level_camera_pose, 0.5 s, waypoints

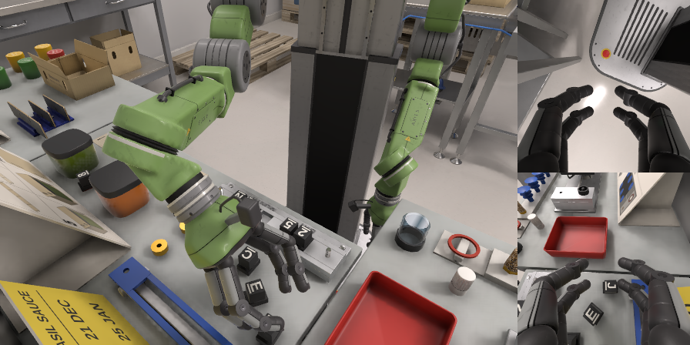R 13 386 218, 60 69 -41, -57 1 -82, 42, tips 18 -29 147, 18 29 146, -18 29 147, -18 -29 147. L 301 740 604, 0 100 0, 5 0 100, 30, tips 18 23 147, 18 -23 146, -18 -23 146, -18 23 146. Base. Camera 1317, -2 64 77, 100 3 0
R503597305560569459443501418042t500500500i500500500m500500500r500500500 L575685401500600500505500600030t500500500i500500500m500500500r500500500 B500500500

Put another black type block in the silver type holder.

R502597302558571460443500418042 L575685401500600500505500600031i500500501m500500501r500500501
